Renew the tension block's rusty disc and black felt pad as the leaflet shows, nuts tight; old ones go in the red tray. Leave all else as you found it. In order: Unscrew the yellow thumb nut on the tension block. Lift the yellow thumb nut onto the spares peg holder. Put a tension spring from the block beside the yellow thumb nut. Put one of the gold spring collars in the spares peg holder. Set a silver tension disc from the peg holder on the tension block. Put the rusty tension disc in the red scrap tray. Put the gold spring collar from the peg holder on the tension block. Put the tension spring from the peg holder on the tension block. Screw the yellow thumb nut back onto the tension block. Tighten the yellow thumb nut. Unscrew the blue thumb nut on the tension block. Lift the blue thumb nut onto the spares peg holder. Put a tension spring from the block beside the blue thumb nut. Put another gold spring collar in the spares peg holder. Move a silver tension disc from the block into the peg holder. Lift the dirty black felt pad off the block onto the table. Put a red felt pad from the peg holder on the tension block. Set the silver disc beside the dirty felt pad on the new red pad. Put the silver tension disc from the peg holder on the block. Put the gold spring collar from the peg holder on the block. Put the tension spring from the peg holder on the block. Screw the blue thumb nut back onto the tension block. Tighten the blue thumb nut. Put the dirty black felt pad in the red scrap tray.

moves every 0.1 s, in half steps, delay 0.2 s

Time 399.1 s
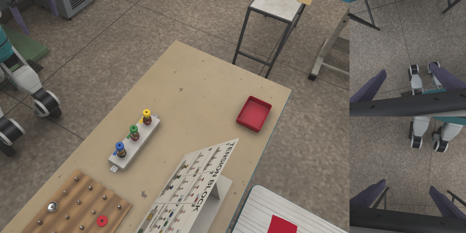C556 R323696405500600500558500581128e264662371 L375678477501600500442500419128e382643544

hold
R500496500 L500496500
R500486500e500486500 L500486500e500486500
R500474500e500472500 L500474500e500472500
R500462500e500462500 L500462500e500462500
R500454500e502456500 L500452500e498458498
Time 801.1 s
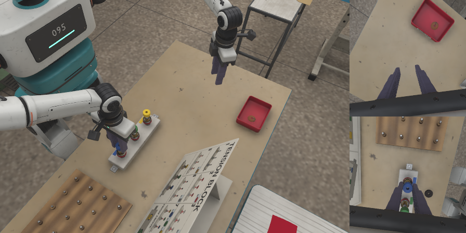C556 R460711361500600499416500555027e404611323 L545700432501600501521501402044e507626497

hold
R502500500500504500500
hold
hold
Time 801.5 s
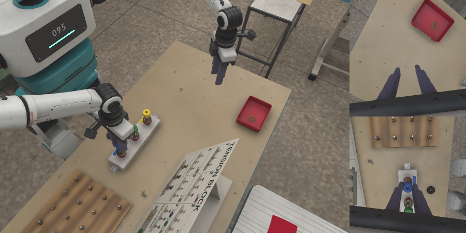C556 R460711362500600500424500565027e404611324 L545700432501600501521501402044e507626497

R500500500500502500515
hold
hold
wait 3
R500498500
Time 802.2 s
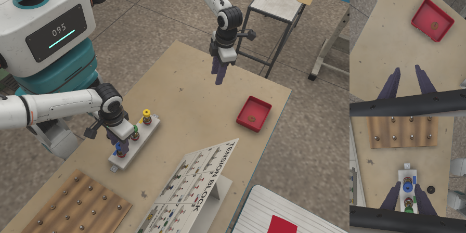C556 R460711362500600500425500566042e404611324 L545700432501600501521501402044e507626497

R500492500
R500480500
R500468500500498500500
R495462495500494500500
R485460484500492500500
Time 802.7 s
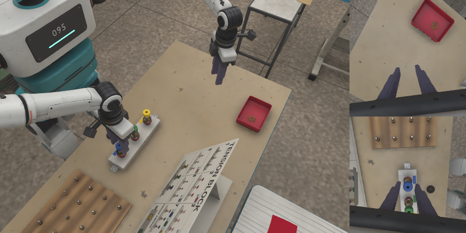C556 R460709362500600500425500566042e404610324 L545700432500600501521501402044e507626497

R468466468500494500500
R455482453500492500500
R447494443500492500500
R443500440500492500500
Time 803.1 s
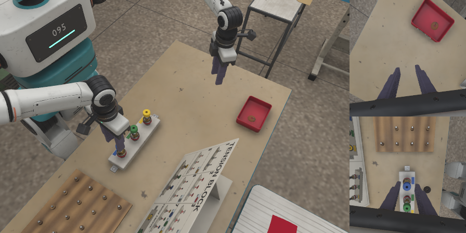C556 R456700358500600500422500562042e397607321 L545700432500600501521500402044e507626497

R445498441500492502500
R445496441500492502500e427508478
R446496439500492502500e424510481
R446494439500492502500e424520481
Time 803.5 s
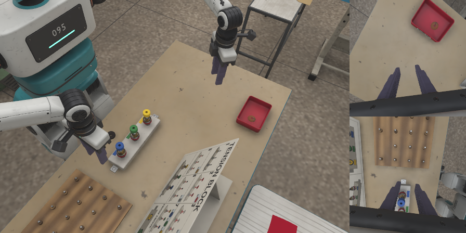C556 R444699345500600500418500557042e380609314 L545700432500600501521500402044e507626497

R447494441500492502500e424536481
R449496444498492500500e427540486
R454498449498492502500e437536490
R461496455500494502500e448534495
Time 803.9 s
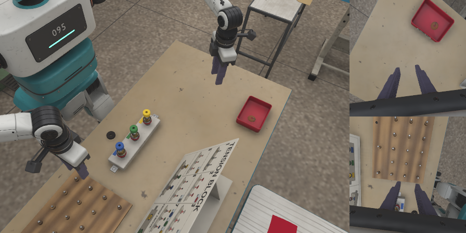C556 R432698332500600501414500552042e363614310 L545700432500600501521500402044e507626497

R467498462500496502500e460530497
R474498470500496502500
R482498480
R489500485498498500500
